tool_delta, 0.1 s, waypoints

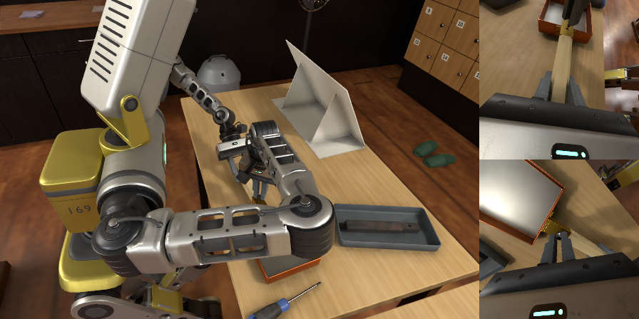R 61 653 584, 0 100 0, -92 0 38, 10. L 17 699 695, 30 57 -76, -93 0 -37, 29. Base. Camera 732, 0 67 74, 100 -1 0

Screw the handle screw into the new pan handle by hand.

R501499502500500502497 L500500499500500500471 B501500500
